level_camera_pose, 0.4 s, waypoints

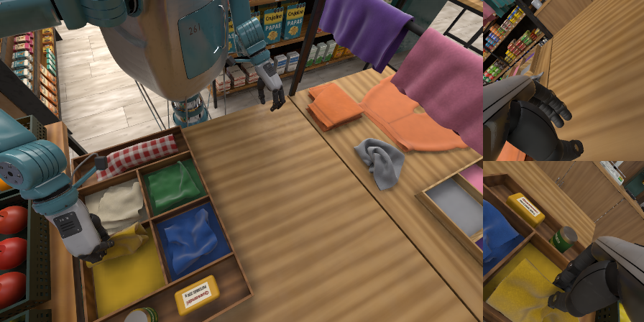R -280 520 102, 0 100 0, 42 0 -91, 0, tips 14 34 125, 21 48 125, 4 50 126. L 115 528 569, 7 100 -7, -70 9 71, 31, tips 15 -24 124, 21 -70 125, 4 -70 125. Base. Camera 1379, 3 85 53, 100 -4 0
R430630275500600500542500409000t500500500i500500500m500500500 L529632392507600493430509571031t500500500i500500500m500500500 B500500500

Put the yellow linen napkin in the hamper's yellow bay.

R435639264500600499542500409000t504529488i498483491m501490494
